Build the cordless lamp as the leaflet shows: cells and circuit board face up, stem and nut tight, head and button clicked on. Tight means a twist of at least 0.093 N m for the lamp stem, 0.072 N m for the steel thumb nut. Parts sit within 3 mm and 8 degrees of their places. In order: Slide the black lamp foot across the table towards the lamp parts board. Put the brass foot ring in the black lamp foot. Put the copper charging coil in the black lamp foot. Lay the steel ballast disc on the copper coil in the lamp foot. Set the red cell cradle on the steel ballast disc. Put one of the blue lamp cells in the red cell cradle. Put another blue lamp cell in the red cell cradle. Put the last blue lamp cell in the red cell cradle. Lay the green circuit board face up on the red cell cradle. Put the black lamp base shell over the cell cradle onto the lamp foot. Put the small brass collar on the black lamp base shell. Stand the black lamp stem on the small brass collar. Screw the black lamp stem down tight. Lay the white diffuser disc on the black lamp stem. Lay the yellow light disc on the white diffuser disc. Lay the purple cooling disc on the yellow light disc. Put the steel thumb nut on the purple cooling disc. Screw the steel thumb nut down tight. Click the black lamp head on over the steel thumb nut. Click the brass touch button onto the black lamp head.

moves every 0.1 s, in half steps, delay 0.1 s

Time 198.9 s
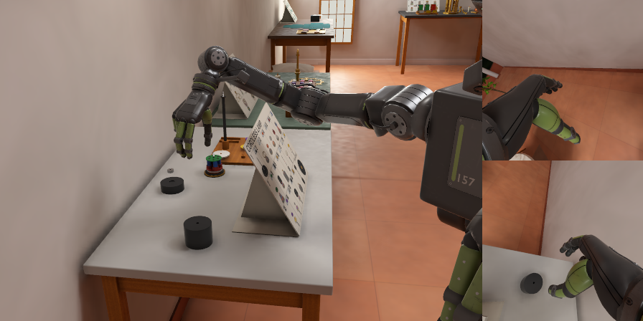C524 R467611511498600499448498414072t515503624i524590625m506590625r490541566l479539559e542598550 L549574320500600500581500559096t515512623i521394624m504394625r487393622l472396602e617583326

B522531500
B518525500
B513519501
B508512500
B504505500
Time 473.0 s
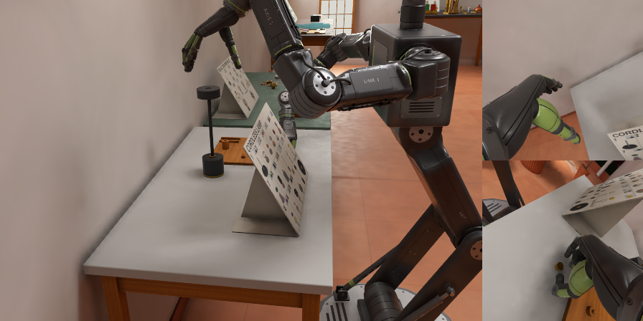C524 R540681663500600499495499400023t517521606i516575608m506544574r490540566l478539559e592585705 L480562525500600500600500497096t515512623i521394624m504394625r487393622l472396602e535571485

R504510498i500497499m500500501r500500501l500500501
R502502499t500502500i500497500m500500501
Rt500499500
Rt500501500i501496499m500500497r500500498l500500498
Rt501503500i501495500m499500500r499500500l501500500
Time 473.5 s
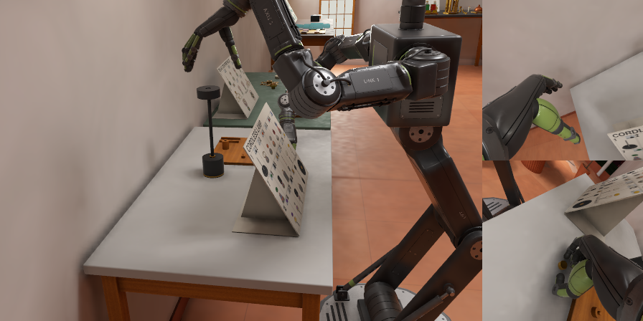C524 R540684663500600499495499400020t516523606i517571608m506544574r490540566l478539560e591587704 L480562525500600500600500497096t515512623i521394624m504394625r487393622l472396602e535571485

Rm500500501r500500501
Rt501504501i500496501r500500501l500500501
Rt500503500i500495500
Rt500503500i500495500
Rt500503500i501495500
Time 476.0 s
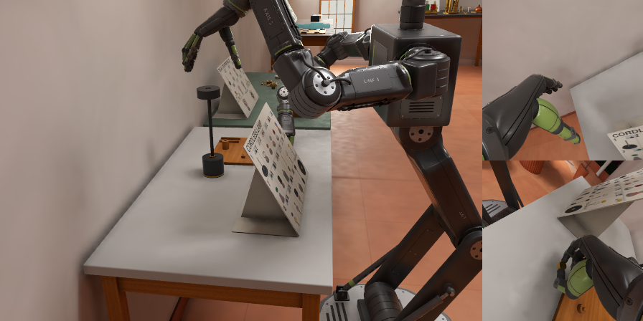C524 R538674663500600499495499400006t518532606i519560608m506545564r490542557l478542552e594583706 L480562525500600500600500497096t515512623i521394624m504394625r487393622l472396602e535571485

R454402493502508499500
R448404494500512500500
R446406489500514500500
R444408481500514500500e471486494
R445408478500512500500e465484493
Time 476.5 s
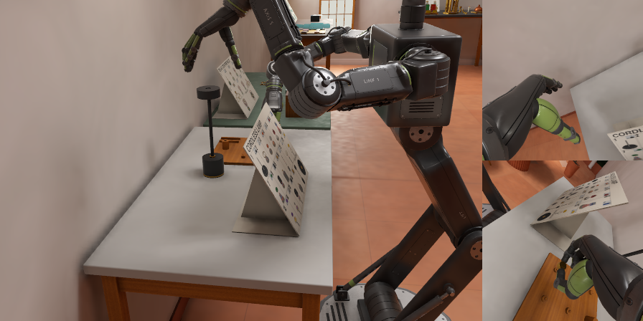C524 R525649662500600500485500401006t518532606i519560608m506545564r490542557l478542552e593578706 L480562525500600500600500497096t515512623i521394624m504394625r487393622l472396602e535571485

R446408480500512500500e463482492
R446410482500514500500e463488489
R447410483500514500500e458486487
R448412485500514500500
R448410485500514500500
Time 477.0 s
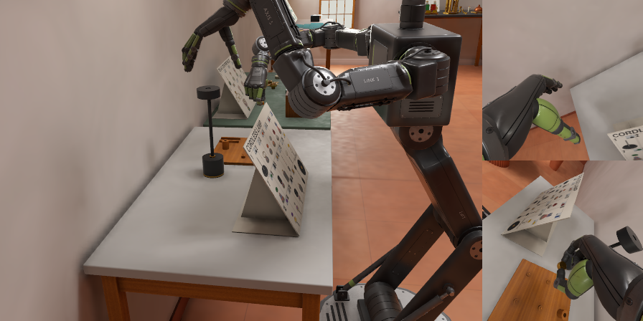C524 R510625657500600500473500404006t518532606i519560608m506545564r490542557l478542552e584574704 L480562525500600500600500497096t515512623i521394624m504394625r487393622l472396602e535570484

R447406483500514500500
R446408482500512500500
R441414475501514502500
R436426469503516501500e436462460
R429450455502516499500
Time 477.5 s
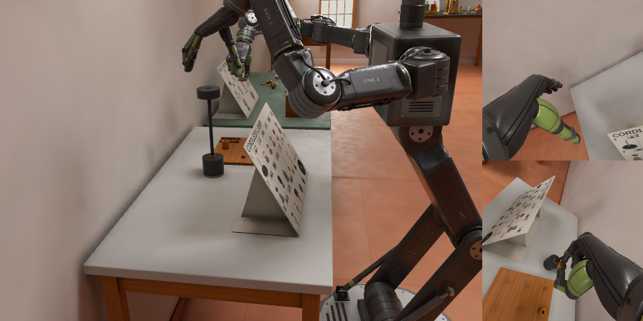C524 R494602653500600500461500408006t518532606i519560608m506545564r490542557l478542552e571568698 L480562525500600500600500497096t515512623i521394624m504394625r487393622l472396602e535571484

R423474442500518500500
R423496433501518502500
R425506434501516502500
R439514443501512502500
R456520455501508502500
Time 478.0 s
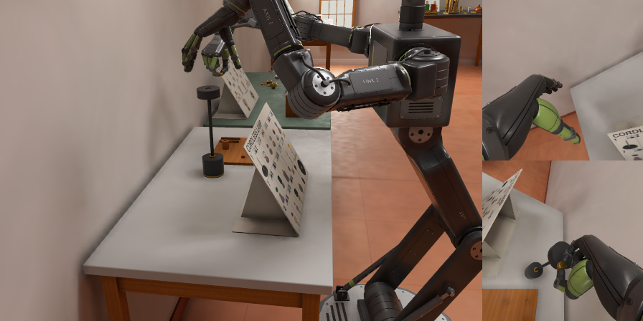C524 R474596638501600500447501415006t518532606i519560608m506545564r490542557l478542552e553563683 L479562524500600500600500497096t515512623i521394624m504394625r487393622l472396602e535571485

R469524468
R479524479499502503500
R490514489
hold
R504498498
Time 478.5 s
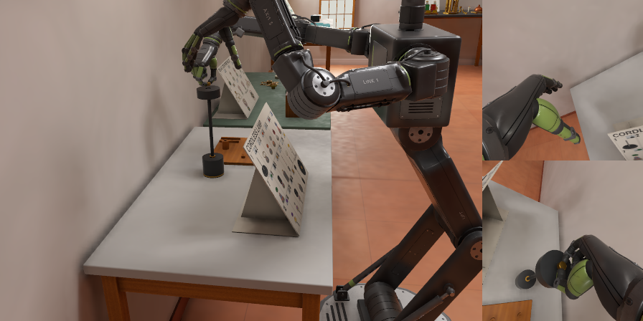C524 R465601630501600500444500417006t518532606i519560608m506545564r490542557l478542552e546565675 L480562524500600500600500497096t515512623i521394624m504394625r487393622l472396602e535571485

hold
hold
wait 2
R504498500
hold
Rt499501499
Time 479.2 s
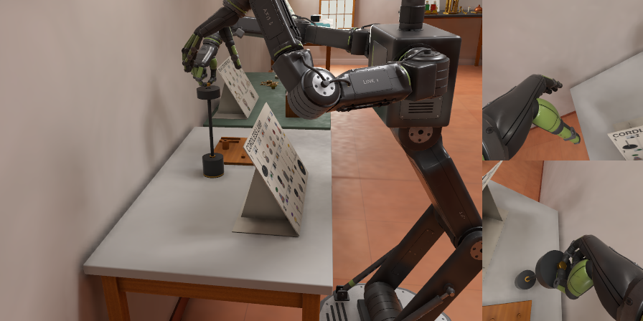C524 R465601630500600500444500417006t518532606i519560608m506545564r490542557l478542552e547565676 L480562524500600500600500497096t515512623i521394624m504394625r487393622l472396602e535571485

hold
hold
R502504499
R501510497501500497500
R501512497
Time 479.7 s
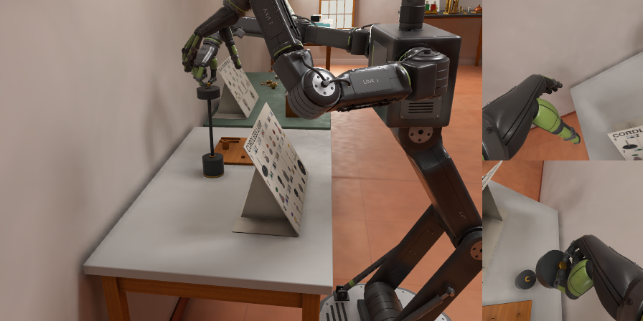C524 R465602630500600500444500417006t517531606i519559608m506545564r490542557l478542552e547565676 L480562524500600500600500497096t515512623i521394624m504394625r487393622l472396602e535571485

R501510497
hold
hold
hold
hold
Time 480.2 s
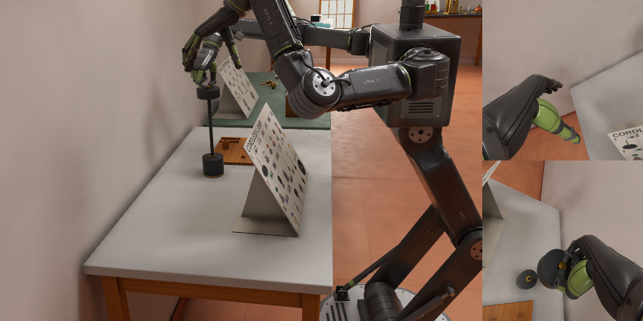C524 R465604630501600500444501417006t517531607i519559608m506545564r490542557l478542552e546566675 L480562524500600500600500497096t515512623i521394624m504394625r487393622l472396602e535571485

Ri500497499
R502500499t500501500i500499500
Rt500498500i500502500
Rt500495501i500505500
Rt499491500i499511500m500499503r500500502l500499501
Rt499491500i498511500m500499506l500498503
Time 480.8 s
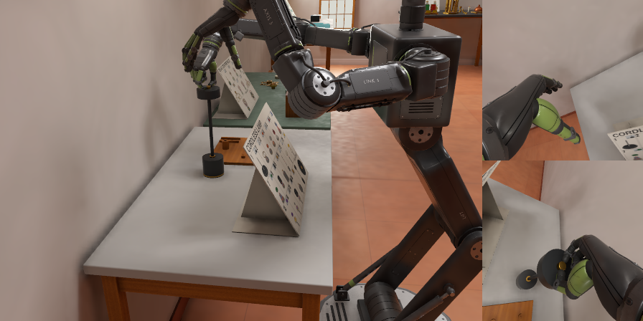C524 R465604630501600500444501417010t518529606i519562608m506545564r490542557l478542552e546566675 L480562524500600500600500497096t515512623i521394624m504394625r487393622l472396602e535571485

Rt499491500i498510500m500499507r500498506l500499502
Rm500500506l501499505
R504492500t500500501i499502500m500500505r500499506l501499506
R507480501499500503500t500508498i501492498m500500502r500500502l501499504e501486502
R507476501t501518495i503483494m500500498r500500499l500500499
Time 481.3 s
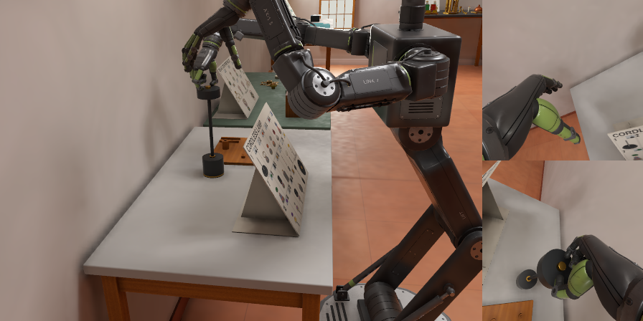C524 R465604630501600500444501417023t517520607i517573607m506543573r490540565l479539558e546566675 L480562524500600500600500497096t515512623i521394624m504394625r487393622l472396602e535571485

Rt503525490i505477489r500500497l501500497
R504494498t501500501i500501502m500500501r500500501l500500501
Rt500488504i497513506m500500503l500500502
Ri497515507l500500502
Rt499492502i498507502r500500501l500500501
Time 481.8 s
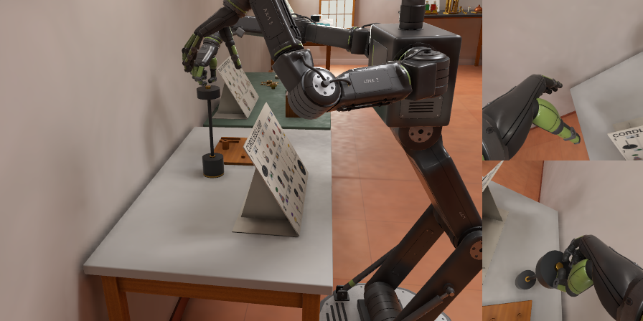C524 R465601630500600500444500417011t518529605i518566607m506543574r490540565l478539559e547564676 L480562524500600500600500497096t515512623i521394624m504394625r487393622l472396602e535571484

Rt500502501i500496501
Ri500495500
Rt500504500i500495500
Rt500504500i500495500
Ri500495500
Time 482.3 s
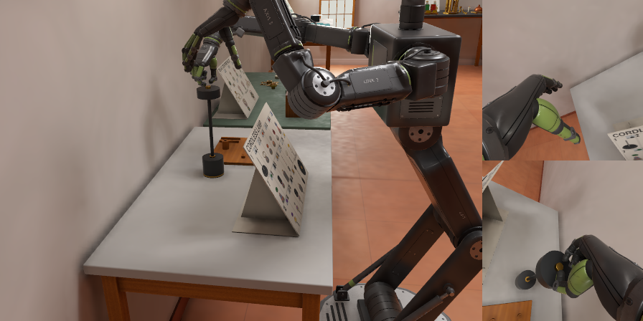C524 R465601630500600500444500417010t518529607i518564608m506543574r490540566l478539559e547564676 L480562524500600500600500497096t515512623i521394624m504394625r487393622l472396602e535571484

Ri501495500
Rt500502500i501495500
Rt500503500i501495500
Rt500504500i500495500
Rt500504500i500495500
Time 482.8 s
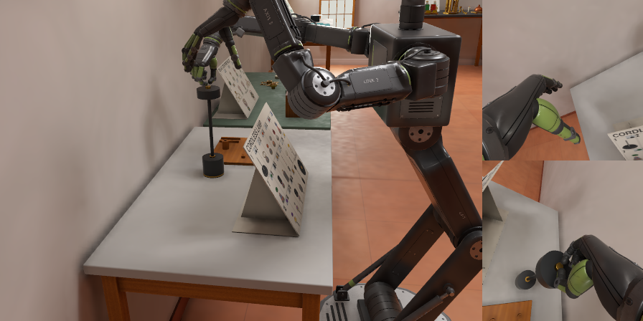C524 R465601630500600500444500417002t517533607i519556608m506543574r490540566l478539559e547564676 L480562524500600500600500497096t515512623i521394624m504394625r487393622l472396602e535571484

Rt500504500i500496500
hold
R504500500t500503499
R504504500t500504500
R505508502t500504500
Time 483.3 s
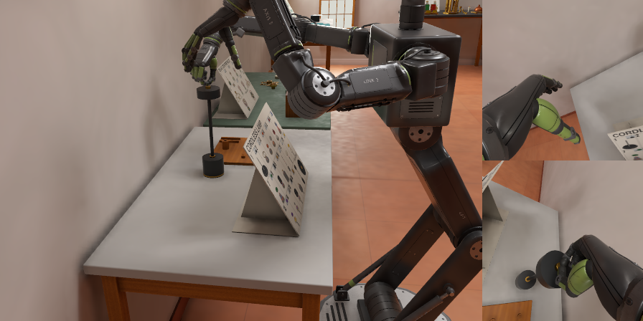C524 R466601630500600500444500417000t518538607i519552608m507543574r490540566l478539559e547564676 L480562524500600500600500497096t515512623i521394624m504394625r487393622l472396602e535571484

R505510502t500505500
R504510500t500505497i501494497
R504510500t502514490i503486490m500500497r500500498l501501498
R504508500t504521483i505479483r500500497
R503498501t504523482i505478482m500500497l501501497
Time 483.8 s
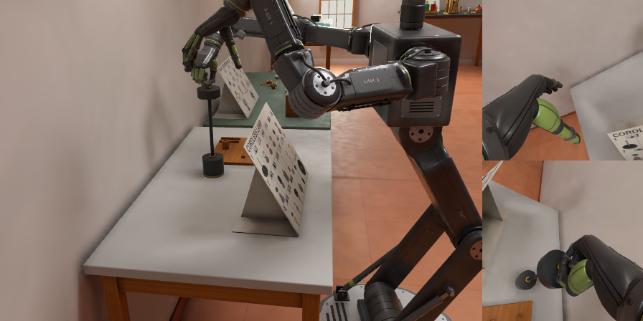C524 R466603630500600499444499417000t517541606i519551607m507543573r490540565l479539558e547565677 L480562524500600500600500497096t515512623i521394624m504394625r487393622l472396602e535571484

R504490503t504522483i505479483m500500498r500500498
Rt503514489i503487489m500500499
R504492500t501498497i500505497m500500502r500500502l500500502
Rt500486501i498518500l500499503
Rt499483502i497519501
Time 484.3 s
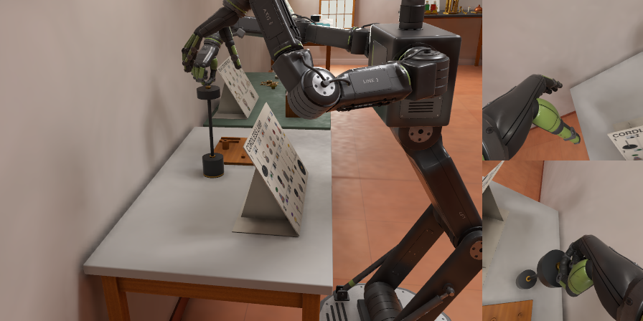C524 R466602630500600500444500417000t518541604i520553605m507543571r490540564l479540557e547564676 L480562525500600500600500497096t515512623i521394624m504394625r487393622l472396602e535571484

Ri498514502m500500502r500500502
Ri499505501l500500501
hold
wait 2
R502502499
R502508499
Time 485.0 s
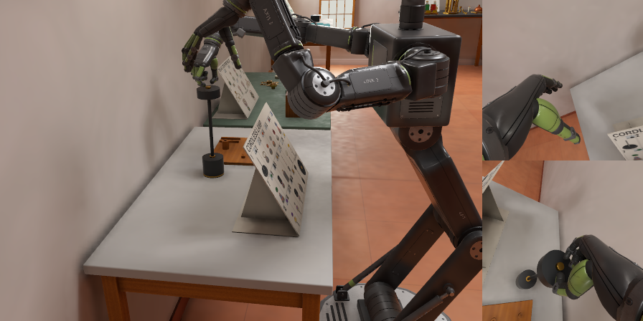C524 R466601630500600500444500417017t517524607i517570608m507543574r490540566l478539560e547564676 L480562524500600500600500497096t515512623i521394624m504394625r487393622l472396602e535571484

R502512499
R504510498
R504504498
hold
Rt501505500i501495500
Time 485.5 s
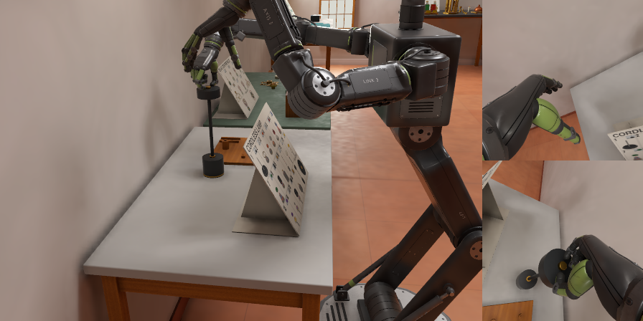C524 R466604630500600500444500417017t517524607i517570608m507543574r490540566l478539560e547566677 L480562524500600500600500497096t515512623i521394624m504394625r487393622l472396602e535571484

hold
Ri501495500
Ri500495500
Ri500495500
Rt500502500i500495500
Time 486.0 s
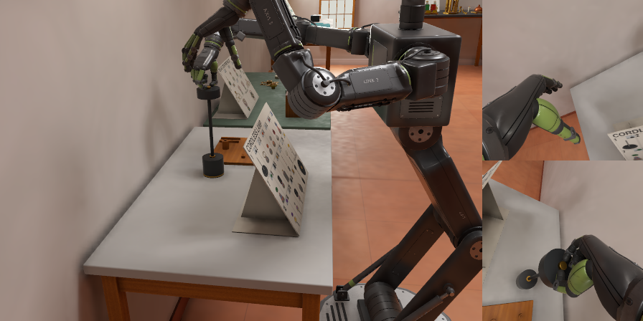C524 R466604630500600500444500417009t518529607i518563608m507543574r490540566l478539560e547566677 L480562524500600500600500497096t515512623i521394624m504394625r487393622l472396602e535571484

Rt500503500i500500499
Rt500504500i500501500
Rt500504500
R504496500t500500499i500499500
R502492499i500497499m500500499r500500498l500500498
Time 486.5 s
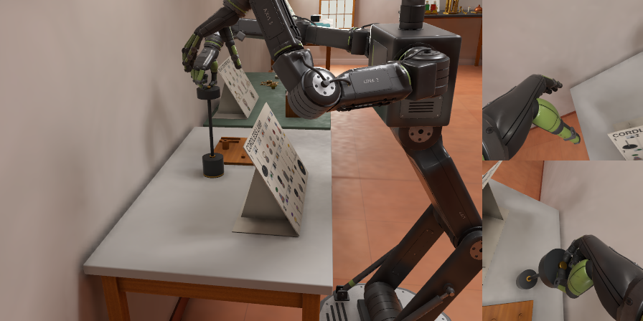C524 R466604630500600500444500417005t517533607i518563608m507543574r490540566l478539560e547566677 L480562524500600500600500497096t515512623i521394624m504394625r487393622l472396602e535571484

R502484499t500499499m500500498
R504478498m500500497r500500497l501500498
R504484498t500501500l501500498
Ri500499500
Rr500501499
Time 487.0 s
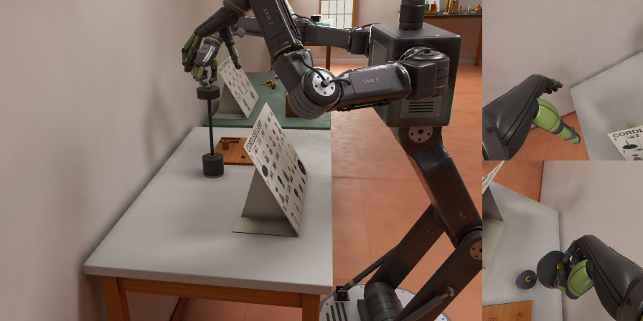C524 R466601630500600500444500417005t517532606i518560607m507543571r490540563l479539557e547564676 L480562524500600500600500497096t515512623i521394624m504394625r487393622l472396602e535571484

Rt500505501i500496501m499500503r500500503l500500503
Rt500505500
Rt500504500i500495500
Rt500502500i501495500
Rt500502500i501495499
R504496500t500497500i500501500
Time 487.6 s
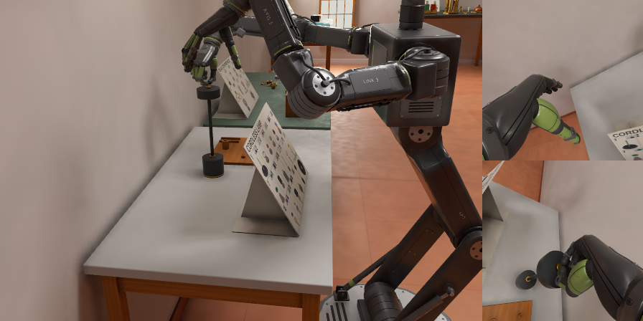C524 R466601630500600500444500417000t517537606i519555608m506543573r490540566l479539560e547564676 L480562524500600500600500497096t515512623i521394624m504394625r487393622l472396602e535571484

R503476501t499485500i497518500
R503448501t498477504i496530506
R502424499t499479512i496534516
R503410496t499474517i498536514e492454475
R504404498t500471512i500524507e492446470
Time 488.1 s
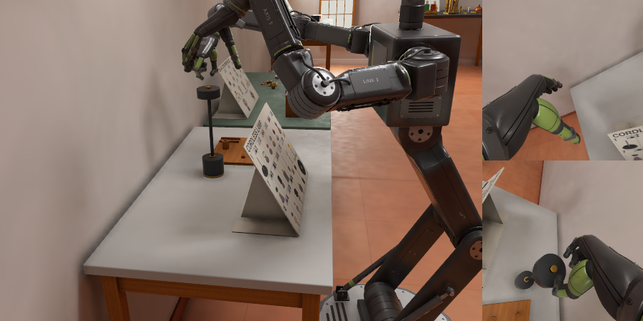C524 R466592630500600500444500417030t516518612i515581617m506543574r490540566l479539560e546561675 L480562525500600500600500497096t515512623i521394624m504394625r487393622l472396602e535571484

R504404500t500477504
R504416500t500488499
R504436498t499496499
R503462501
R503484501
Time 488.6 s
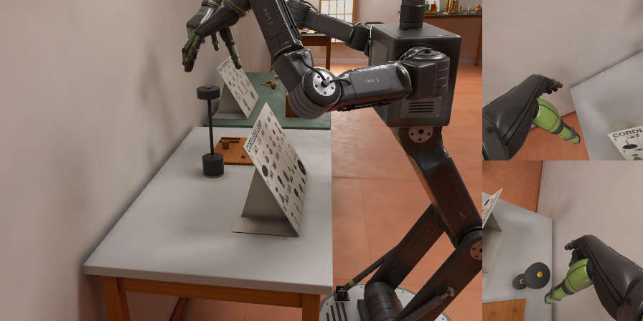C524 R466570630500600500444500417071t516488623i515605624m506543574r490540566l479539560e545549668 L480562524500600500600500497096t515512623i521394624m504394625r487393622l472396602e535571484

hold
hold
hold
hold
hold
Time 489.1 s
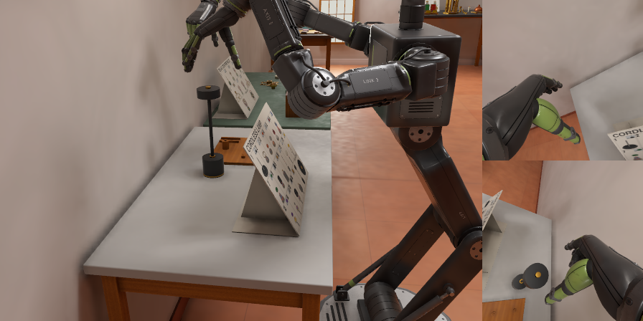C524 R466568630500600500444500417071t515488623i515605624m506543574r490540566l479539560e545548667 L480562524500600500600500497096t515512623i521394624m504394625r487393622l472396602e535571484

hold
hold
hold
hold
hold
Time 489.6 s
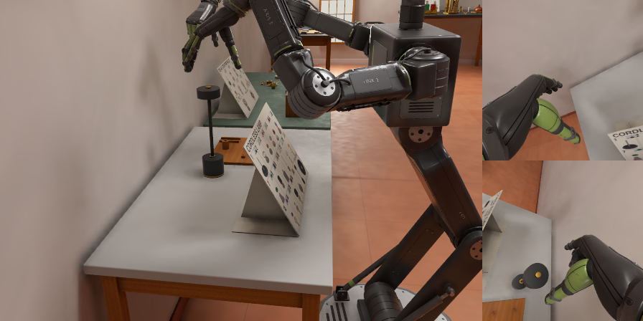C524 R466568630500600500444500417071t515488623i515605624m506543574r490540566l479539560e545548667 L480562524500600500600500497096t515512623i521394624m504394625r487393622l472396602e535571484

done
